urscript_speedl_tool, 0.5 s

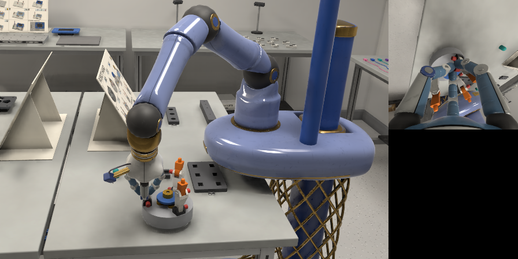R -96 591 985, -3 92 39, -7 -39 92, 3, tips 0 -4 145, 11 4 146, -11 5 146. Base. Camera 1526, 2 39 92, 100 -4 0

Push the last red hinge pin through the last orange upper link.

speedl(in_tool([0.000, 0.023, 0.010, 0.00, 0.00, 0.00]), a=5)
rq_move(255)
set_thumb([0.000, 0.000, 0.000])
set_index([0.000, 0.000, 0.000])
set_middle([0.000, 0.000, 0.000])
set_base([0.000, 0.000, 0.000])
